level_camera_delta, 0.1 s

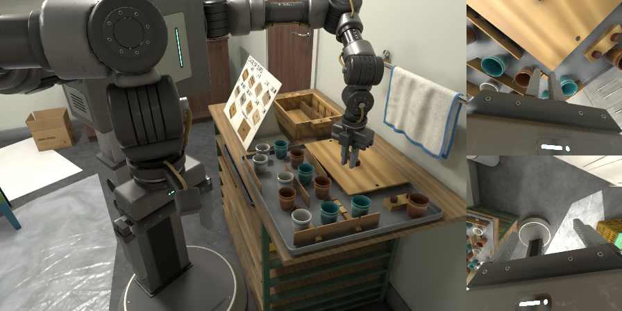R -108 360 347, 0 100 0, -70 0 -72, 110. L 314 589 867, 0 100 0, 66 0 -76, 17. Base. Camera 718, -3 53 85, 100 7 0

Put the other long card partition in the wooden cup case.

R500500500 L495500454500514500500 B500500500
